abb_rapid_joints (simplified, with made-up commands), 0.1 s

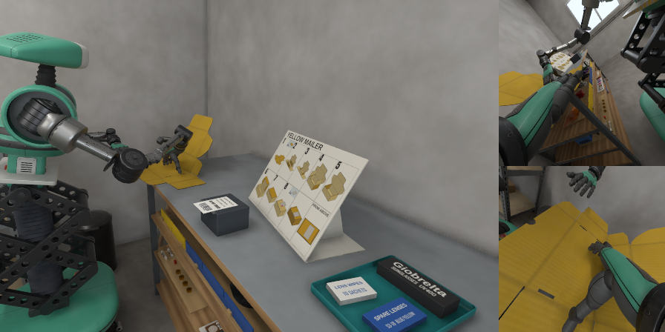R joints 63 21 -49 81 79 -83 -54, 528 -8 791, 0 -1 -100, -14 99 -1, 96, tips 15 -36 106, 21 130 107, 4 130 108, -13 131 104, -31 125 83. L joints -20 46 25 111 115 -82 -86, 331 285 764, 7 -46 -88, -15 87 -47, 30, tips 57 -104 74, 27 -143 97, 4 -153 102, -17 -145 98, -40 -123 85. Torso joints 175. Base. Camera 172 -1309 1224, 49 82 -29, 86 -51 4
T_ROB_R: MoveAbsJ [63.4,21.1,-49.2,81.4,79.3,-83.1,-54.3], v10, fine, tool0;
T_ROB_R: g_MoveTo 96.0;
T_ROB_R: Set_thumb [15.1,-36.4,106.2];
T_ROB_R: Set_index [20.8,129.7,107.4];
T_ROB_R: Set_middle [4.1,130.3,108.1];
T_ROB_R: Set_ring [-12.6,130.8,104.2];
T_ROB_R: Set_little [-30.9,125.0,83.3];
T_ROB_L: MoveAbsJ [-20.2,45.7,25.2,111.1,115.5,-82.4,-86.3], v10, fine, tool0;
T_ROB_L: g_MoveTo 29.5;
T_ROB_L: Set_thumb [56.7,-103.6,74.2];
T_ROB_L: Set_index [27.1,-143.4,97.0];
T_ROB_L: Set_middle [4.4,-153.0,101.7];
T_ROB_L: Set_ring [-17.4,-144.9,97.8];
T_ROB_L: Set_little [-39.9,-122.9,84.7];
Set_torso [174.9];
Set_base [0.0,0.0,0.0];

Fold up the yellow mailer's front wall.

T_ROB_R: MoveAbsJ [63.7,21.8,-48.3,79.7,79.7,-83.1,-55.3], v80, fine, tool0;
T_ROB_R: Set_thumb [15.0,-36.6,106.3];
T_ROB_R: Set_index [20.8,129.2,107.4];
T_ROB_R: Set_middle [4.2,130.7,108.0];
T_ROB_R: Set_ring [-12.6,130.8,104.0];
T_ROB_R: Set_little [-30.8,125.6,83.6];
T_ROB_L: MoveAbsJ [-20.1,45.8,25.1,111.0,115.5,-82.4,-86.2], v150, fine, tool0;
T_ROB_L: g_MoveTo 29.3;
T_ROB_L: Set_thumb [56.2,-104.2,74.4];
T_ROB_L: Set_index [27.1,-143.3,97.1];
T_ROB_L: Set_middle [4.4,-153.0,101.6];
Set_base [-9.7,-4.2,1.6];
